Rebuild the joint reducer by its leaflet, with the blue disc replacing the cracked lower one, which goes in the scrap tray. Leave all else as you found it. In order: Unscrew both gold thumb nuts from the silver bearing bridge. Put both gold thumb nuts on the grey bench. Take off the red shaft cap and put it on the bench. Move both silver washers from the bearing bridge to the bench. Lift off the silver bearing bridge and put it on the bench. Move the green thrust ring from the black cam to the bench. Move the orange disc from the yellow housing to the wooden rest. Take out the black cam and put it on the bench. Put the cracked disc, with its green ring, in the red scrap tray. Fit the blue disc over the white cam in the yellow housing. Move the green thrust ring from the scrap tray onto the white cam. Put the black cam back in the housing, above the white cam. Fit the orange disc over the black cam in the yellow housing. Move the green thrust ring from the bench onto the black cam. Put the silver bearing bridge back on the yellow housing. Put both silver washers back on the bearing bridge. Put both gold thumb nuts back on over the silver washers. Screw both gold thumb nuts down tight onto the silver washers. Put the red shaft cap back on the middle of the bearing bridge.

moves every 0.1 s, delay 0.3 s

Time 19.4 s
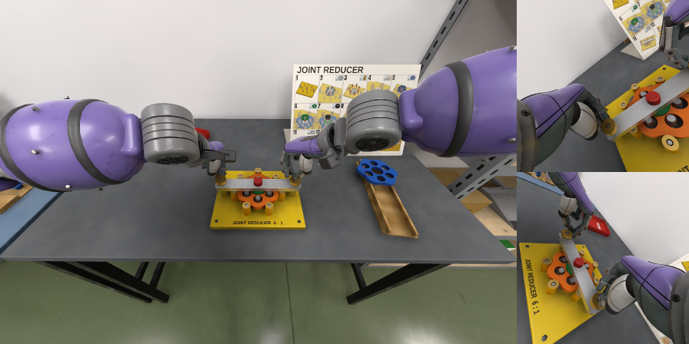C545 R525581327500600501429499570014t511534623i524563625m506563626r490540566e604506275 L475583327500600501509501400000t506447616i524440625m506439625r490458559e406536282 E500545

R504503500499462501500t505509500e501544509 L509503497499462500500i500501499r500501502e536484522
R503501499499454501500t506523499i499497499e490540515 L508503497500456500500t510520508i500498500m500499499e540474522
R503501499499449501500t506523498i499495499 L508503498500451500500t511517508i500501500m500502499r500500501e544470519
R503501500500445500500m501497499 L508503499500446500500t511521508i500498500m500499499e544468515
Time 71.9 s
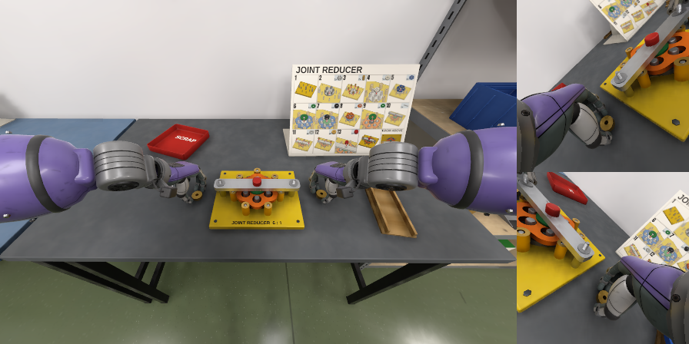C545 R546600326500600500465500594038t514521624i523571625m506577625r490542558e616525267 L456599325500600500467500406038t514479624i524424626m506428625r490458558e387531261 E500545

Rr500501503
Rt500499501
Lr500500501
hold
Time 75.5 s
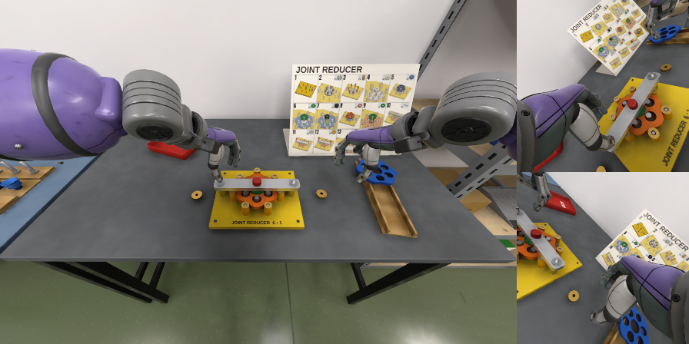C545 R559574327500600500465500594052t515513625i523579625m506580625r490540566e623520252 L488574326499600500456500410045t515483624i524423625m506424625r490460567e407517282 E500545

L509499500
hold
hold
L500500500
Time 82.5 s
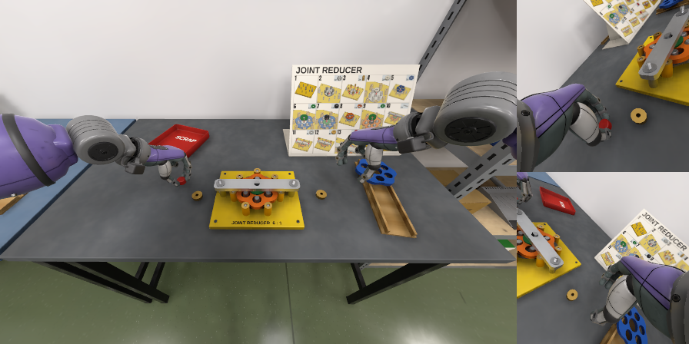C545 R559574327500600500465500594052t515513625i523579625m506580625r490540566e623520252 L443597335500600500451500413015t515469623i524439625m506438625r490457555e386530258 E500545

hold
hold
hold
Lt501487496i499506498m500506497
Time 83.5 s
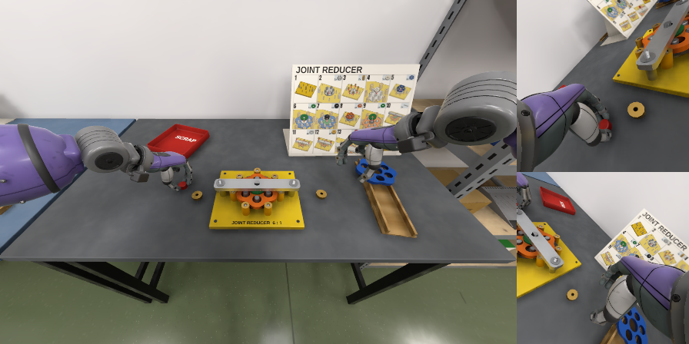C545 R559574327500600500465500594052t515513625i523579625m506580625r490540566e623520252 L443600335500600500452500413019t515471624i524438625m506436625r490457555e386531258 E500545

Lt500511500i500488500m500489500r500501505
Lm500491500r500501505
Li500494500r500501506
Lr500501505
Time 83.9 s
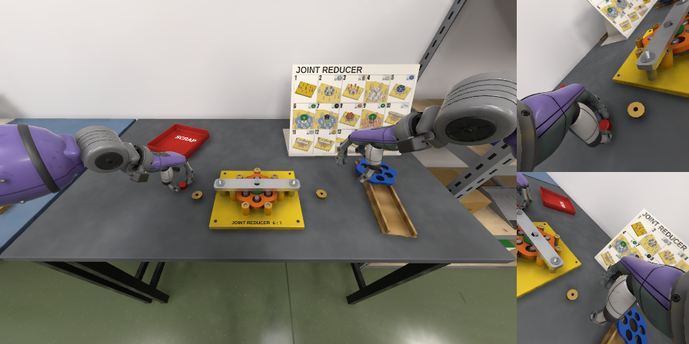C545 R559574327500600500465500594052t515513625i523579625m506580625r490540566e623520252 L443600335500600500452500413030t515476624i524432625m506430625r490458557e386531258 E500545

Lr500501504
hold
Lr500500501
Lr500500501
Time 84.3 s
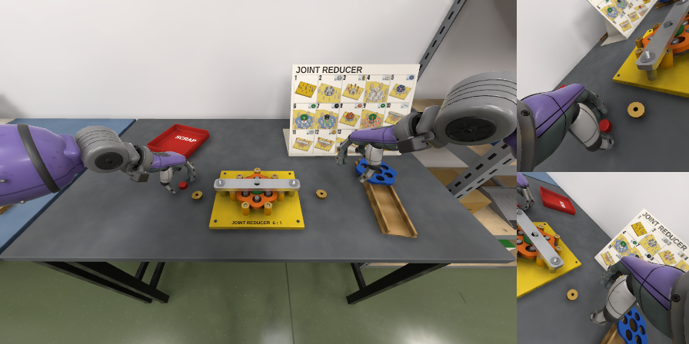C545 R559574327500600500465500594052t515513625i523579625m506580625r490540566e623520252 L443600335500600500452500413044t514483624i524423625m506424625r490459564e386531258 E500545

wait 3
L500499500
L500497499
L500495499
L501494499
L501488500
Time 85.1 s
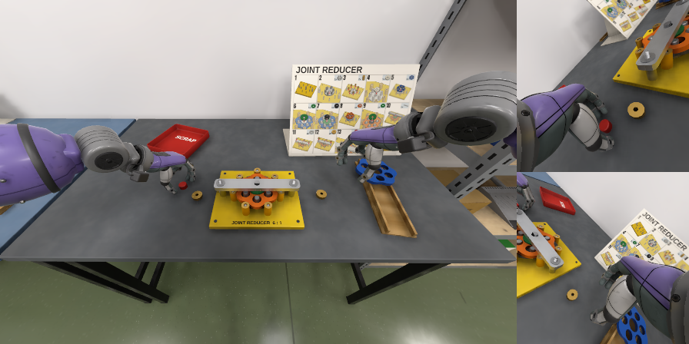C545 R559574327500600500465500594052t515513625i523579625m506580625r490540566e623520252 L443599335500600500452500413045t514483624i524423625m506424625r490460566e386531258 E500545

L501479501
L501475501
L500478500
L499486500
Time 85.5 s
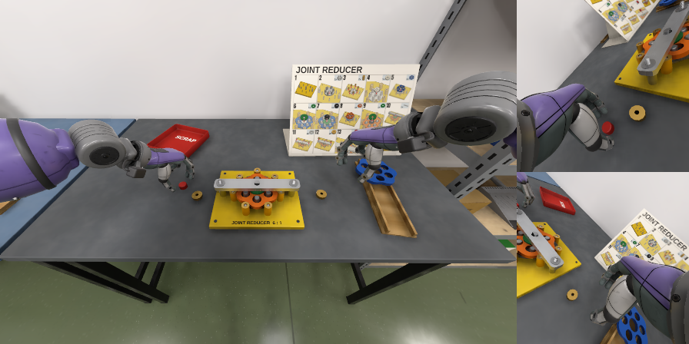C545 R559574327500600500465500594052t515513625i523579625m506580625r490540566e623520252 L444594335500600500452500412045t514483624i524423625m506424625r490460566e385529257 E500545

L500494500
hold
hold
hold
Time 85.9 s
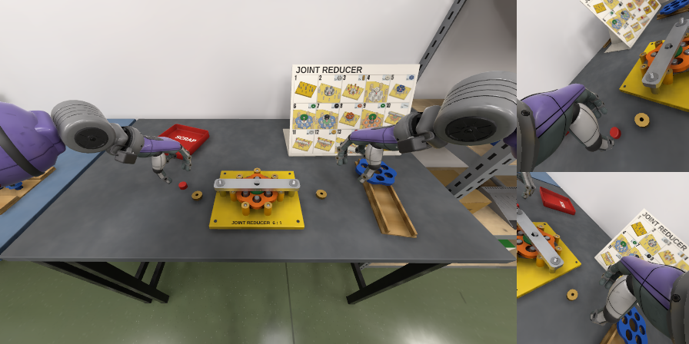C545 R559574327500600500465500594052t515513625i523579625m506580625r490540566e623520252 L444587335500600500452500413045t514483624i524423625m506424625r490460566e385528256 E500545

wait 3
Lt500501501i499498501
Lt501507502i498491502m499509497
Lt500517501i495481501m499525480
Lt500524499i494476498m500532460
Lt500522497i493481496m500521460
Li498490497m501508474
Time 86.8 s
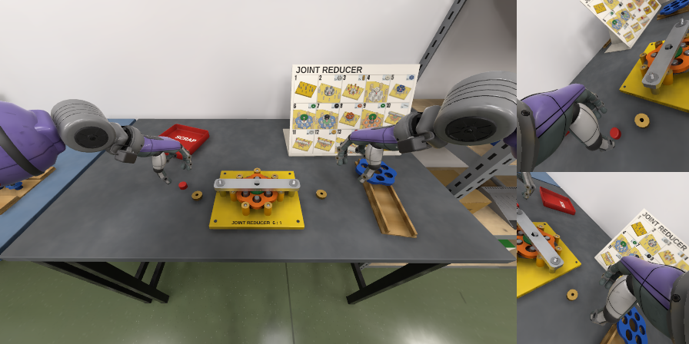C545 R559574327500600500465500594052t515513625i523579625m506580625r490540566e623520252 L444587335500600500452500413051t515490626i522413627m506435619r490460566e385528256 E500545

Li498496499m501500488
Lm500501494
Lm500500496
Ri500501500
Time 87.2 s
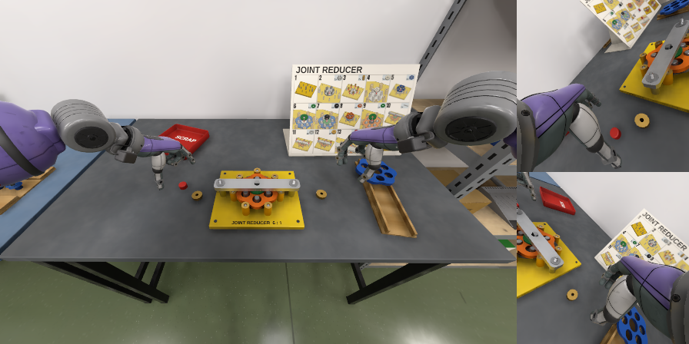C545 R559574327500600500465500594052t515513625i523579625m506580625r490540566e623520252 L444587335500600500452500413072t515512623i516394624m506456577r490460566e385528256 E500545

Rt500498500i500504501m500497499
Rt500491501i498512502m499481490
Rt500482500i494520500m499466470
Rt500478498i493520497m500469460
Rt500483498i494513497m501483462
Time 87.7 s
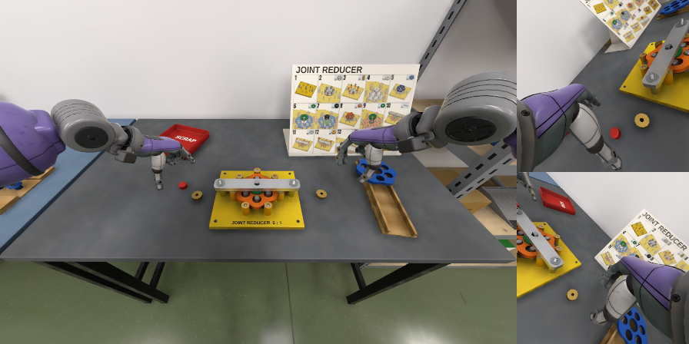C545 R559574327500600500465500594053t515512625i523582626m506578625r490540566e623520252 L444587335500600500452500413072t515512623i516394624m506456575r490460566e385528256 E500545

Rm501496479
Rm500499491
Rm500500497
Rm500500498
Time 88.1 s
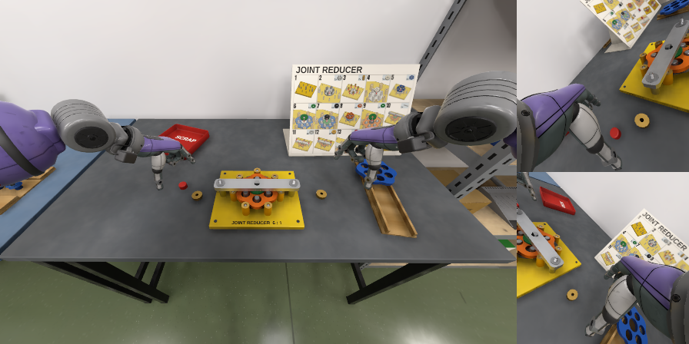C545 R559574327500600500465500594069t515490623i516605624m506543580r490540566e623520252 L444587335500600500452500413072t515512623i516394624m506456575r490460566e385528256 E500545

hold
R496500500500501500500t500512502i500495502 L502498499500499500500t500489502i499505502
R490501499500503500500t500516501i500489501 L507494498500497500500t500484501i499511502
R479502499500506500500t500517496i500489501e492491516 L517488495500492500500t500484497i499511501
R466502500500510500500t500513491i500488497e484486529 L528482491500487500500t500488492i500510500
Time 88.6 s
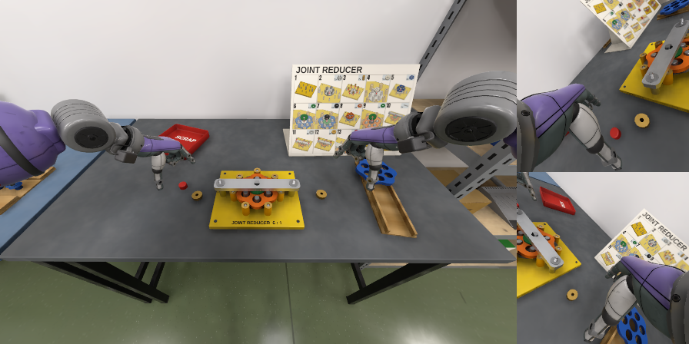C545 R559574327500600500465500594071t515488623i515605624m506543575r490540566e623519253 L444587335500600500452500412072t515512623i516394624m506456575r490460566e385528257 E500545

R457502500500513500500t501512484i500488489e475483539 L539479488500482500500t501488484
R452504500500515500500t501509487i501486483e467483545 L548481486500478500500t501490486i500507491e523484534
R453505499500515500500t501511491i501490486e460486546 L550487485500476500500t501489490i500510484
R459506500501514501500t501511496i501490492e460491540 L543496488500477500500t501489496i501510483
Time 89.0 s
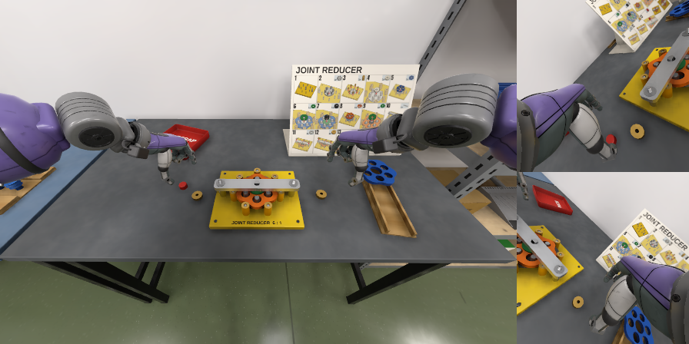C545 R548575326500600500475500597042t515509618i515589624m506543574r490540566e616515264 L452581332500600500465500406045t515492619i515409626m506456575r490460566e388525262 E500545

R469506500501510501500t501506499i501490498 L531503492500484499500i502510490
R481505500500505500500i500495500 L518506495500492500500t501497500i502510497
R491504500i501496500 L508505497i501510499
R497502500i500498500 Lt500501500i501505500
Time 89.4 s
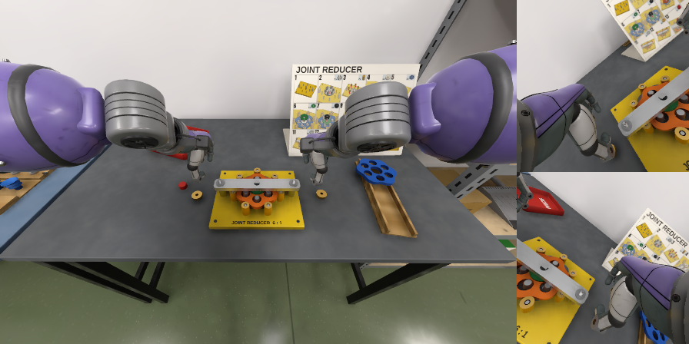C545 R529577326500600501496499600021t517522607i516574608m506543574r490540566e600510281 L472577327500600500497500400024t517478607i516422609m506456575r490460566e401520277 E500545

Rt500501500 Li500503500
Rt500500499 Lt500498500i500501500
Rt500503499i501496499m500500498r500500498 Lt500500499i500502499
Rt500501500i500499500m500501500r500499500 Lt500497499i501504498m500500497r500500498
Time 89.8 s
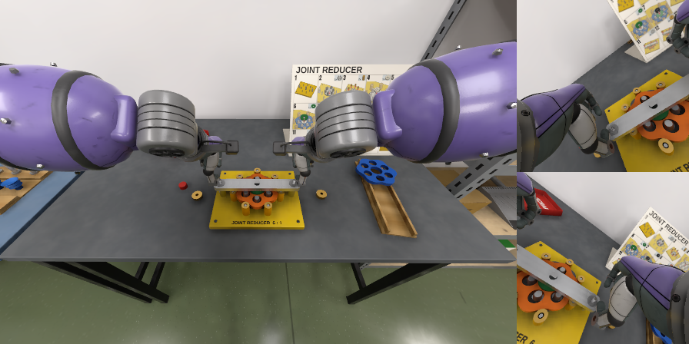C545 R526579326500600500499500600018t517523607i517568608m506543574r490540566e597510283 L475579326500600500501500400018t517477607i517431608m506456575r490460566e403520279 E500545

Rt500503499i500498499m500500499r500500499 Lt499500500i500501500m500500499r500501500
Rt500501500i500502500m500500501r500500501 Lt500498500i500502500r500500499
Li499498501m500500502r500500501
Ri500501501
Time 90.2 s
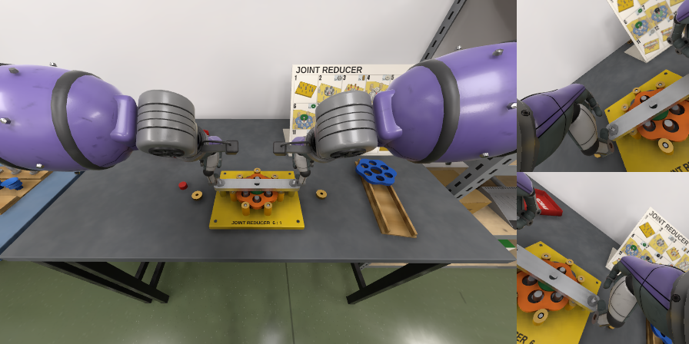C545 R526579326500600500499500600014t517526606i517566607m506544573r490540565e597510283 L475579326500600500501500400015t517475606i518434607m506456573r490460565e403520279 E500545

Lm500500501
R500503501 L500503500
R501509501 L501508500
R502515501 L501514499
R502519501 L502518499
R500518501 L502518499
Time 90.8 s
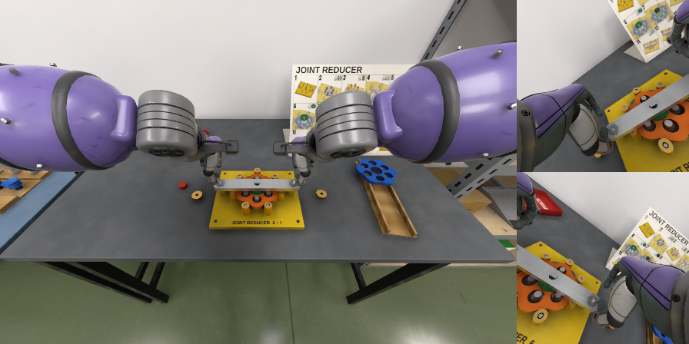C545 R526579326500600501499499600014t517526606i517567608m506544574r490540566e597511283 L475580326500600500501500400014t517474606i517433608m506456574r490460566e403521280 E500545

R499514500500500501500 L501514500
R500509500e499501501 L500510500
R500505499e498500501 L500506500
R500502500 L500503500
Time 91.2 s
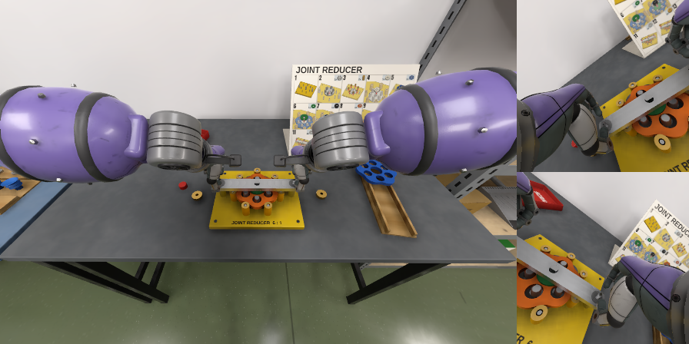C545 R526587326500600500499500600014t517526606i517567608m506543574r490540566e597516284 L476587325500600500501500400014t517474606i517433608m506456574r490460566e404525281 E500545

hold
hold
hold
Rt500505500i500495500 Lt500496501
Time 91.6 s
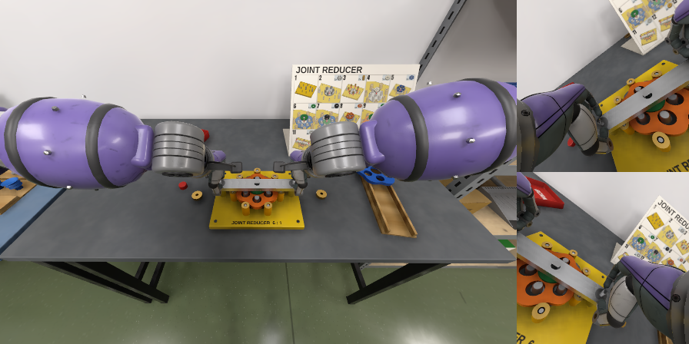C545 R526589326499600500499500600014t517526606i517567608m506543574r490540566e597516285 L476589326500600500501500400014t517474606i517432608m506456574r490460566e404526281 E500545

hold
Ri500499499 Lt500496500
Rt500499500i500498499
Rt501501499i501496498m500500499r500500499 Lt500502499i500502499
Rt501503498i501495498m500500497r500500497 Lt501499499i501504499m500500498r500500498
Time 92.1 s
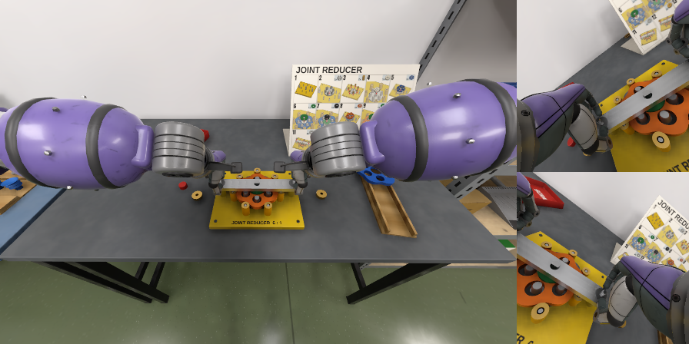C545 R526589326499600500499500600011t517529607i517565608m506543574r490540566e597516285 L476589325500600500501500400011t517470607i517432608m506456574r490460566e404526281 E500545

Ri501495498m500500497 Li501505498m500500497r500500497
Rt500504499m500500497r500500497 Lt500498499m500500497r500500497
Rm500500497r500500497 Lt500496499i500503499m500500497r500500497
Ri501496499m500500497 Lm500500497r500500497
Rt500504498m500500497r500500497 Lt500497499m500500497
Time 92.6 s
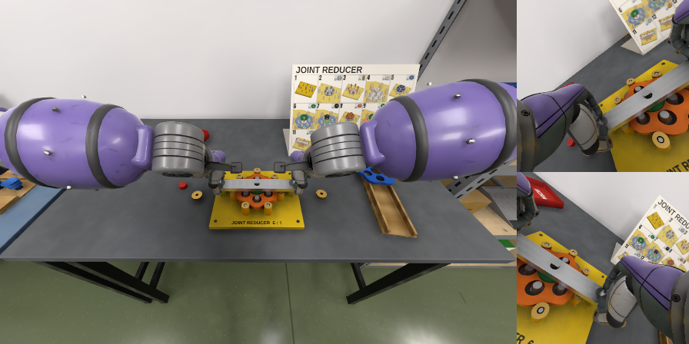C545 R526589326499600500499500600009t518529606i518563607m506543571r490540563e597516285 L476589325500600500501500400010t518470606i518435607m506456572r490460564e404526281 E500545

Rm500500497r500501497 Lt500499500i500502500m500500497r500500497
Lm500500497r500499498
Ri500495498m500500497r500501497 Lm500500499r500499499
Lt500498499r500499501
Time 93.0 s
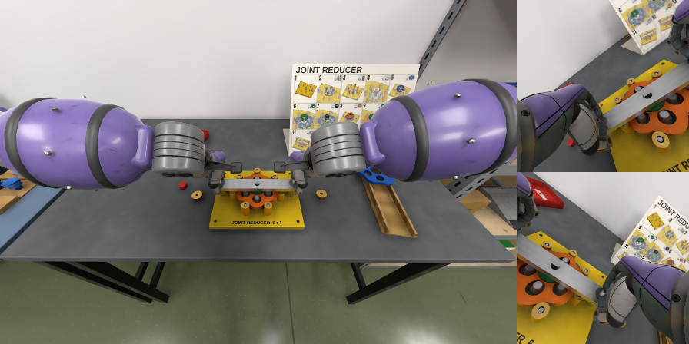C545 R526589326499600500499500600009t518530607i518563608m506544568r490540560e597516285 L476589325500600500501500400009t517470606i518435607m506456568r490460560e404526281 E500545

hold
Rm500501498r500501499
hold
hold
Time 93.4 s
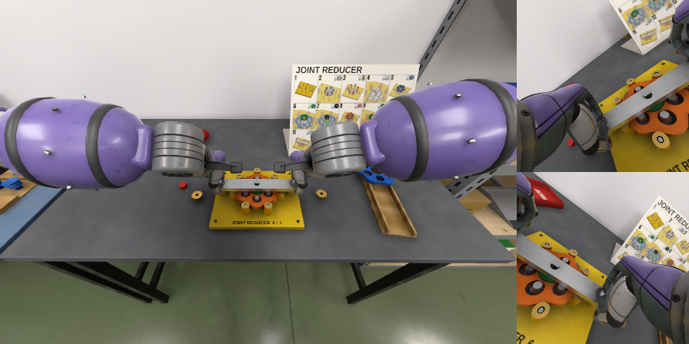C545 R526589326499600500499500600009t518530607i518563608m506544564r490542556e597516285 L476589326500600500501500400009t517470606i518435607m506456567r490459560e404526281 E500545

R500499501 L500499500
R500498501 L500498500
R500497501 L500496500
R500495501 L500495500
R499494501 L500495500
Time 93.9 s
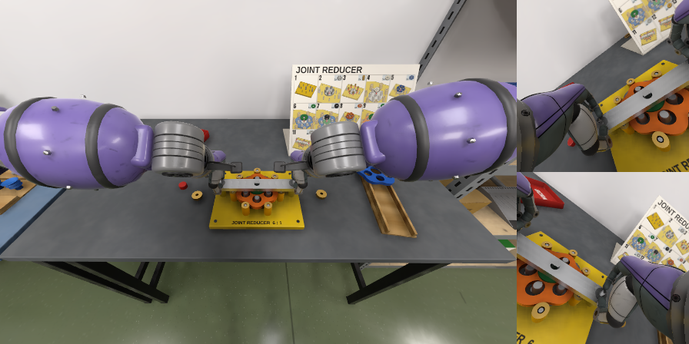C545 R526588326499600500499500600009t518529607i518563608m506545563r490543556e597516284 L476588325500600500501500400009t517470606i518435608m506456567r490458560e404526281 E500545

R499490501 L500491500
R499484501 L500485500e498489498
R500481501 L500482500e499487498
R500484500t501504498i501496499r500501500 L500484501
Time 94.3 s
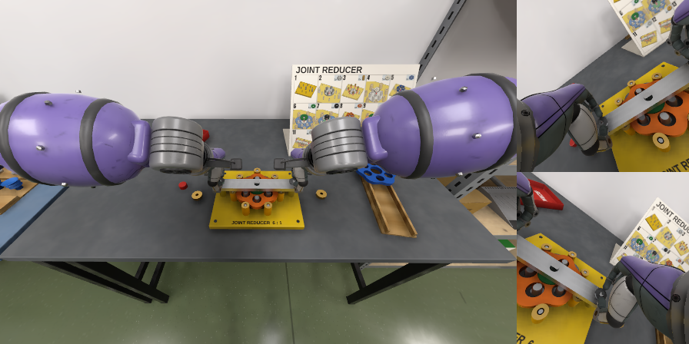C545 R526586326500600500499500600009t518529607i518563608m506545563r490543556e597514284 L476586325500600500501500400009t517470606i518435608m506456567r490458560e404525281 E500545

R500489499t500503500i500498500 L500489501
Rt500500502i500500502m500499512r500497510
Rt499502502i500497502 L500499500
Rt499503501
